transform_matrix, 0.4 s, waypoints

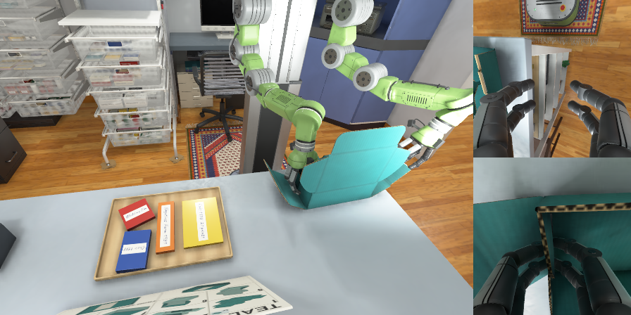R 555 -95 901, 24 2 -97, -6 100 0, 0, tips 18 -6 145, 18 7 145, -18 3 145, -18 -10 146. L 515 318 940, 2 -34 -94, -6 94 -34, 53, tips 18 34 146, 18 -34 146, -18 -34 146, -18 34 146. Base. Camera 1049 -426 1500, -74 16 -65, 17 98 5
right matrix: -0.968 -0.063 0.243 0.555 -0.061 0.998 0.016 -0.095 -0.243 0.001 -0.970 0.901; gripper: 0.000; thumb: 0.018 -0.006 0.145; index: 0.018 0.007 0.145; middle: -0.018 0.003 0.145; ring: -0.018 -0.010 0.146
left matrix: -0.998 -0.062 0.022 0.515 -0.066 0.939 -0.337 0.318 0.000 -0.338 -0.941 0.940; gripper: 0.053; thumb: 0.018 0.034 0.146; index: 0.018 -0.034 0.146; middle: -0.018 -0.034 0.146; ring: -0.018 0.034 0.146
base: 0.000 0.000 0.000

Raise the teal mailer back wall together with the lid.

right matrix: -0.969 -0.065 0.239 0.551 -0.063 0.998 0.013 -0.097 -0.239 -0.002 -0.971 0.886; thumb: 0.019 0.013 0.134; index: 0.018 -0.022 0.128; middle: -0.018 -0.025 0.127; ring: -0.018 0.021 0.128
left matrix: -0.998 -0.062 0.022 0.513 -0.066 0.939 -0.337 0.317 0.001 -0.338 -0.941 0.943; thumb: 0.018 0.035 0.146; index: 0.018 -0.035 0.146
